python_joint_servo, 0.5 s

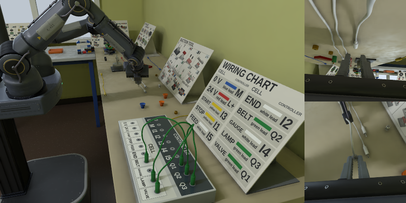R joints -8 53 -15 84 46 45 -112, 580 -69 867, 15 62 -77, 97 -23 0, 11. L joints 1 76 24 63 -88 96 -40, 590 228 826, 0 77 -64, -100 0 1, 22. Torso joints 505. Base. Camera 364 -1171 1267, 23 88 -42, 97 -26 0
right.servo_j([-0.140, 0.919, -0.256, 1.465, 0.804, 0.783, -1.958])
right.gripper.move(0.011)
left.servo_j([0.013, 1.324, 0.420, 1.102, -1.543, 1.678, -0.706])
left.gripper.move(0.022)
torso.move(0.505)
base.move(0.000, 0.000, 0.000)

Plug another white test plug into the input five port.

right.servo_j([-0.138, 0.921, -0.255, 1.465, 0.805, 0.781, -1.962])
right.gripper.move(0.000)
left.servo_j([0.034, 1.384, 0.427, 1.066, -1.573, 1.663, -0.678])
torso.move(0.506)
